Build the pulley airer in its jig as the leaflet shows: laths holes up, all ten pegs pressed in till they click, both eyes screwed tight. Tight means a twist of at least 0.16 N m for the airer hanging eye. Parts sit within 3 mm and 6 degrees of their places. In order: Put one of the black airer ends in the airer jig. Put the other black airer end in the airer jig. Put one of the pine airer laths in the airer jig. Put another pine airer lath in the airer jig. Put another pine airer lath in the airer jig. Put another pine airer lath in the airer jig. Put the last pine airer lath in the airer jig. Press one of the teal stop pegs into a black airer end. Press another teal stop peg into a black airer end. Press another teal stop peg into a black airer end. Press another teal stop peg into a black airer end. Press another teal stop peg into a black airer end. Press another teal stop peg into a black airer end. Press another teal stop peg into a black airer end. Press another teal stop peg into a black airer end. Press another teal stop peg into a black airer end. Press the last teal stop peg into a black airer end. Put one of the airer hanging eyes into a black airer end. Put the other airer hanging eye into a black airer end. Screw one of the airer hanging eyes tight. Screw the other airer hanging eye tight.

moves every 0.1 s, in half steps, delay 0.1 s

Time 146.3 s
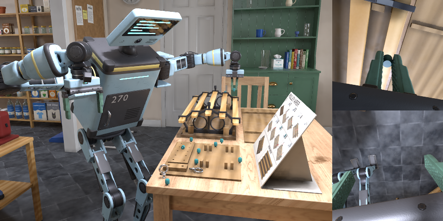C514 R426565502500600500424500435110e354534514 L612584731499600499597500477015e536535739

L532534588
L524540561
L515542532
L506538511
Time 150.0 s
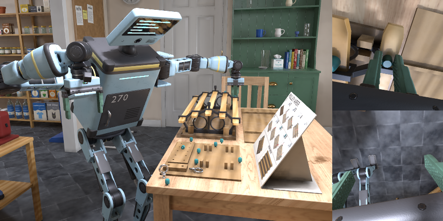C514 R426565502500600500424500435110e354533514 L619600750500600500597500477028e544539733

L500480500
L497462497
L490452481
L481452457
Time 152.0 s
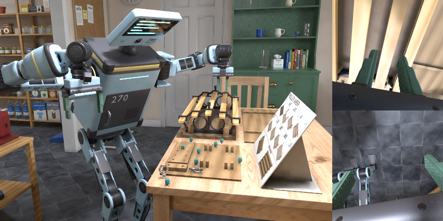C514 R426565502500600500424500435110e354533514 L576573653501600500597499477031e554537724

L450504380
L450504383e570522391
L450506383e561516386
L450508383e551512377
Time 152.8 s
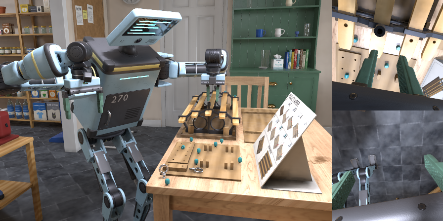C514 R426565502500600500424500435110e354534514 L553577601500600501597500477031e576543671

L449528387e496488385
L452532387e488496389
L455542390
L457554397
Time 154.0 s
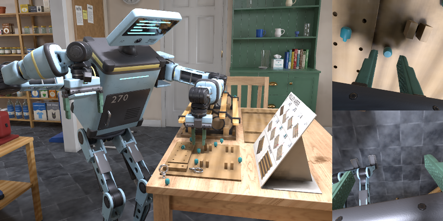C514 R426565502500600500424500435110e354533514 L533615556500600500597500477031e564557627

hold
hold
L502512501
L502522501
L500528500
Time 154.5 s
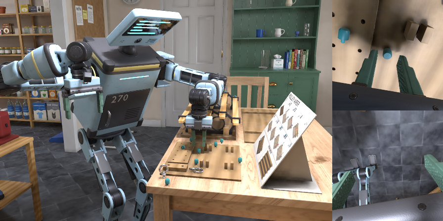C514 R426565502500600500424500435110e354533514 L533617556500600500597500477031e564559627

L500526500
L500516500
hold
hold
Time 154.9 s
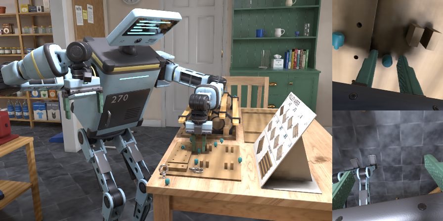C514 R426565502500600500424500435110e354533514 L533621556500600500597500477031e563561627

L500500500500500500469
hold
hold
hold
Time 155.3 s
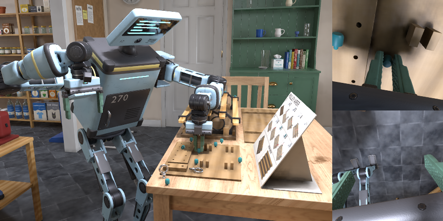C514 R426565502500600500424500435110e354533514 L533621556500600500597500477015e563561627

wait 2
L500478500
L502454501
L506426511
L512408523
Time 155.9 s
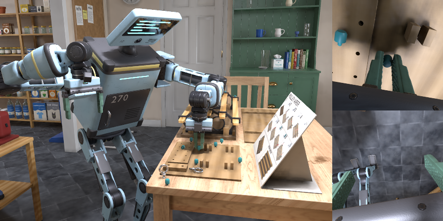C514 R426565502500600500424500435110e354533514 L533616556500600500597500477015e564559627

L522402542e527446536
L532408564
L539418581
L541430591
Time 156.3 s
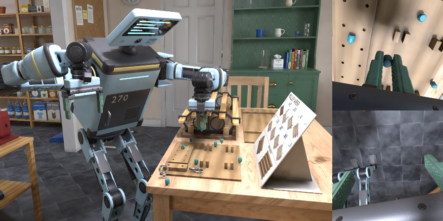C514 R426565502500600500424500435110e354534514 L539593568500600499597499477015e571546640

L544442596
L547450599
L549458603e514480610
L545466605e505482613
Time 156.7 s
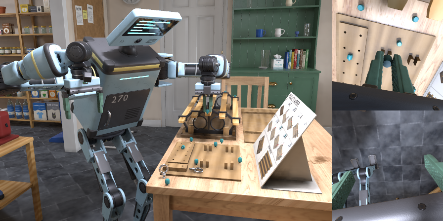C514 R426565502500600500424500435110e354534514 L547582586500600499597500477015e575543656

L543470609e496486615
L545472610
L542474613
L540476616
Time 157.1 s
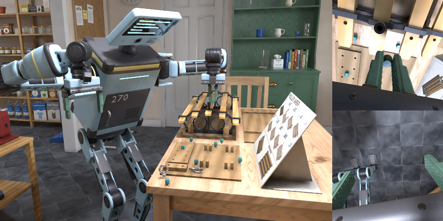C514 R426565502500600500424500435110e354533515 L558574613500600499597500477015e573540689

L540478616
L538480618
L536482618
L536482621
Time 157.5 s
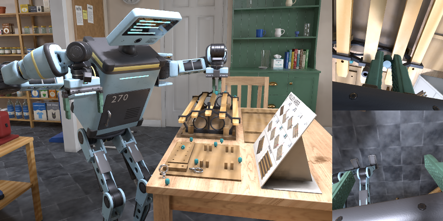C514 R426565502500600500424500435110e354533515 L567569638500600499597500477015e561539715

L533486621e429506589
L531490620e422510581
L529494620e415492574
L527496621e406468569
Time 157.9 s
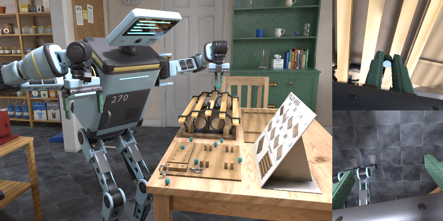C514 R426565502500600500424500435110e354533514 L574567665500600499597500477015e543539734

L526498620e403448557
L526498620e401432544
L523502623e409430529
L520504623e426460521
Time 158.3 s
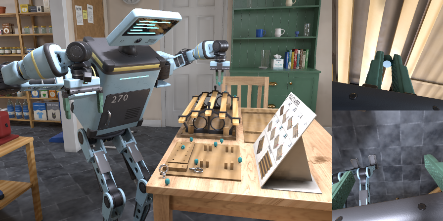C514 R426565502500600500424500435110e354534514 L580566692500600500597500477015e522526744

L517506621
L518510624
L516514622
L515516621
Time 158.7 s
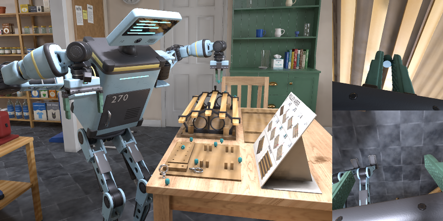C514 R426565502500600500424500435110e354533514 L583568716500600499597500477015e514524746

L512520621
L509522618
L508524613
L507524602e507516501
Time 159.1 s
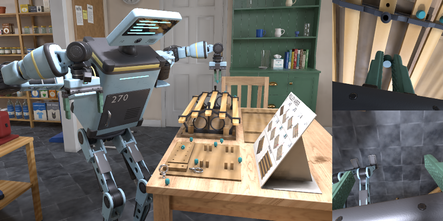C514 R426565502500600500424500435110e354533514 L586572746500600499597500477015e510526748

L505520573e510518501
L503520545
L503528518
L501538498
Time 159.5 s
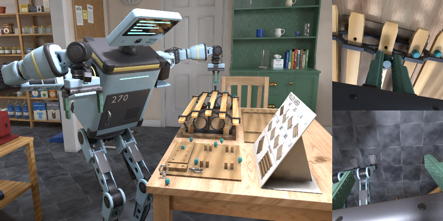C514 R426565502500600500424500435110e354534514 L587577761500600500597500477015e511529748

L498542490
L498538490
L500522494
L500508497
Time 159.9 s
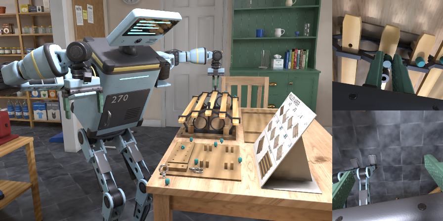C514 R426565502500600500424500435110e354534514 L586585759500600500597500477015e510532749

hold
hold
L498502499
L496504499
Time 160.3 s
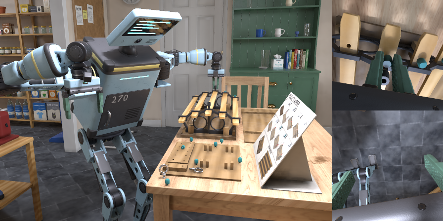C514 R426565502500600500424500435110e354534514 L586586759500600500597500477015e510532749

L497506500
L498506499
L500504497
L500504497
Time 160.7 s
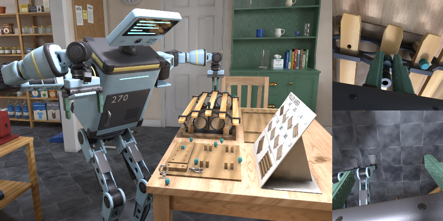C514 R426565502500600500424500435110e354534514 L586587759500600500597500477015e509532749

L501508498
L500510500
L499516502
L499524502
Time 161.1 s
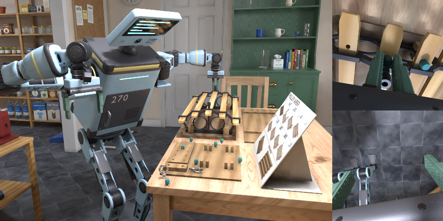C514 R426565502500600500424500435110e354534514 L586588759501600500597499477015e509533749

hold
L500514500
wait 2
L499506502
L499500502
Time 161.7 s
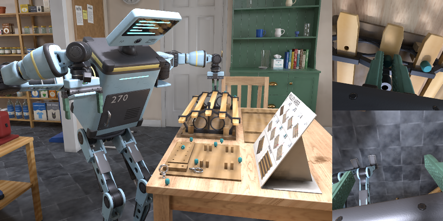C514 R426565502500600500424500435110e354534514 L586589759501600500597499477015e509533749

L499496502
L499492502
hold
hold
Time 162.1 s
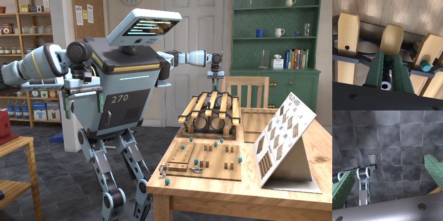C514 R426565502500600500424500435110e354534514 L586589759500600500597500477015e509533749

hold
L500502500
L500506500500500500514
L500504500500500500511
L500496500500500500510
L501478498
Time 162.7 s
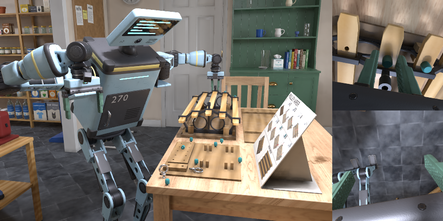C514 R426565502500600500424500435110e354534514 L586589759500600500597500477027e509533749

L501458496
L497436485
L496424468
L494430439500498500500
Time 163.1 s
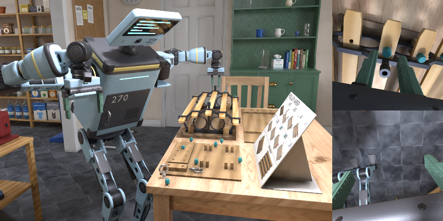C514 R426565502500600500424500435110e354534514 L586578756500600500597500477031e509528748

L494442413500494500500e497482497
L494458394500492500500
L493474383499492502500
L491488379499492502500
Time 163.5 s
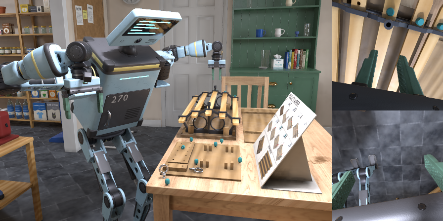C514 R426565502500600500424500435110e354533514 L584567736501600500598499481031e509524747

L488496376499490502500
L485500373499490502500
L482500376499490502500e542500488
L484500375498488499500
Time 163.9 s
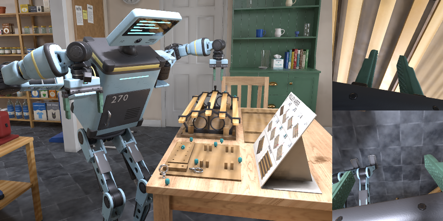C514 R426565502500600500424500435110e354533514 L581565709500600501599500489031e516522745

L482502376498488499500
L481506375499488502500
L481508375499486502500
L477510374497486500500e588520457
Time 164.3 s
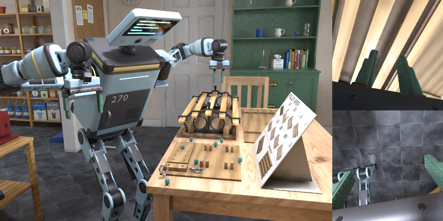C514 R426565502500600500424500435110e354533514 L578566686500600501600500497031e526522741

L474512377497486500500e595536448
L472516376499486502500e607552431
L474518377499486502500e610570413
L474520377500486500500
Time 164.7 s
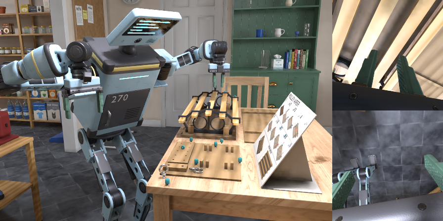C514 R426565502500600500424500435110e354533514 L571569655500600501600500509031e554533724

L473520379500486500500
L470522379497486500500e575574364
L469522380497486500500e553536377
L466524381500486500500e541504382
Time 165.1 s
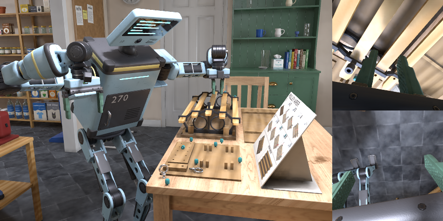C514 R426565502500600500424500435110e354534514 L565573628500600500598500519031e571549696

L464526379500486500500e531488384
L463530381498486499500e522480392
L462532382498486499500e511488386
L462532385499486502500e502502385
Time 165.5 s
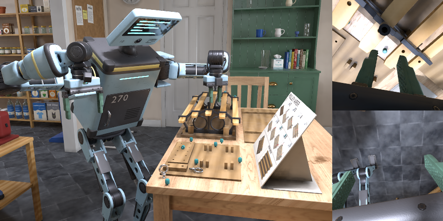C514 R426565502500600500424500435110e354534514 L557579602501600501595499530031e576546670

L459536385499486502500
L459540385497488500500
L457540384497488500500
L456542388499488502500
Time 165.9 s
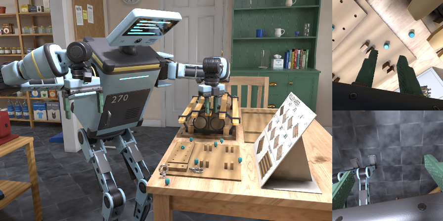C514 R426565502500600500424500435110e354533514 L548587576500600501592499539031e572550644

L458544392499490502500e460514402
L457546391497490500500
L457546391497490500500
L454550391499490502500
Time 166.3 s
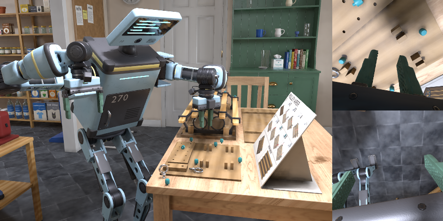C514 R426565502500600500424500435110e354533514 L538596552500600501588500547031e561553622

L454552394499492502500
L461556408497494500500
L468558424497494500500
L480554456
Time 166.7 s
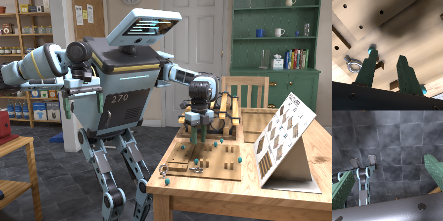C514 R426565502500600500424500435110e354533514 L528607531500600501586500552031e545557604

L492544482
L501528496
Le503498500
hold
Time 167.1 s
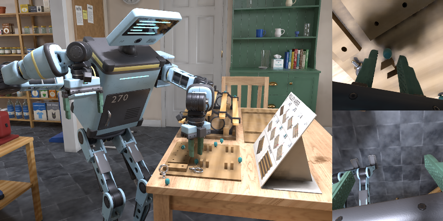C514 R426565502500600500424500435110e354533514 L526615527500600500585500553031e542559602

hold
L500512500
L500524500
L500530500
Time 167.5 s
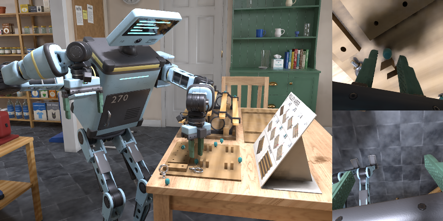C514 R426565502500600500424500435110e354534514 L527617527500600500585500553031e542560602

L500526500
L502516501
hold
hold
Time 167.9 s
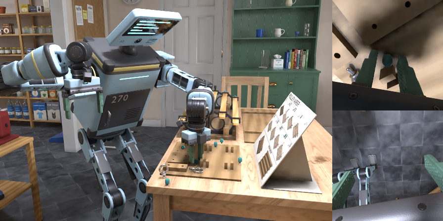C514 R426565502500600500424500435110e354534514 L527621527500600500585500553031e541562603

L500500500500500500469
hold
hold
hold
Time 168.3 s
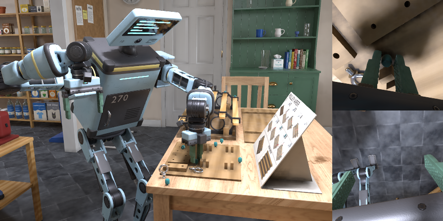C514 R426565502500600500424500435110e354534514 L527621527500600500585500553015e541562603

hold
hold
L500486500
L498468499
L498450499
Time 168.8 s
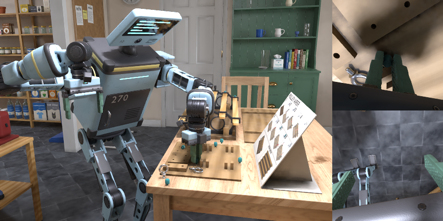C514 R426565502500600500424500435110e354534514 L527619527500600500585500553015e542560603

L500442500
L500448500
L499462502
L499480502
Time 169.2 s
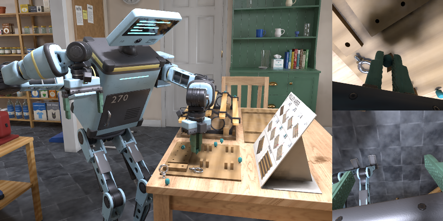C514 R426565502500600500424500435110e354534514 L527608527500600500585500553015e543555602

L500494500
hold
hold
B500500505
B500501519
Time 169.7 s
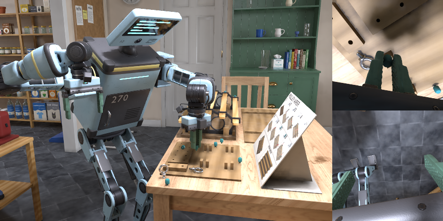C514 R426565502500600500424500435110e354534514 L527606527500600500585500553015e543555603

B500501537
B501501550
B501501554
B501501550
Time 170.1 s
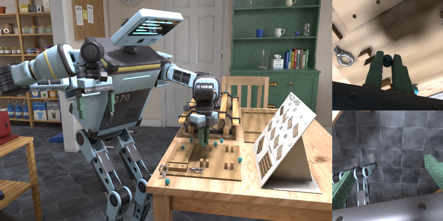C514 R443565503500600500433500426110e373534505 L540606539500600500578500562015e548555618

B501501537
B500501519
hold
L500500500501500498500
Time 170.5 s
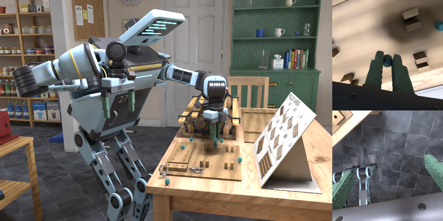C514 R457565504500600500440500420110e383534501 L550606550499600500572501570015e550555627

L500500500
hold
hold
hold
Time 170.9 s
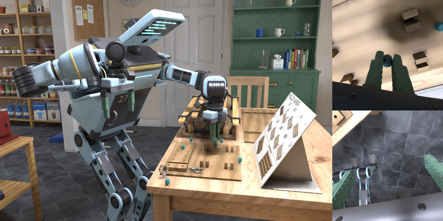C514 R456565504500600500440500420110e383534501 L549606550500600500572500569015e549555627

hold
L500478500
L499454504
L501432520
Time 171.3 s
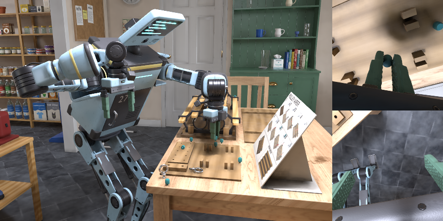C514 R456565504500600500440500420110e383534501 L549601550500600500572500569015e550553627

L506420539500502500500
L510418564500506500500e542464552
L514426588502508501500e552452577
L515438605502510501500e554450597
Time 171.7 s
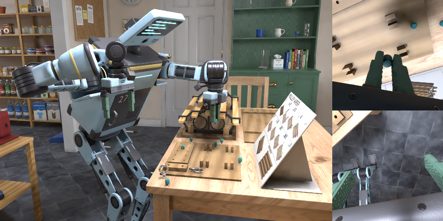C514 R456565504500600500440500420110e383534501 L551584563501600500575500567015e559544639

L515452614502512501500e547454604
L517462618502514501500e539462613
L518470624502516501500e530464616
L515474624503516503500e520476615
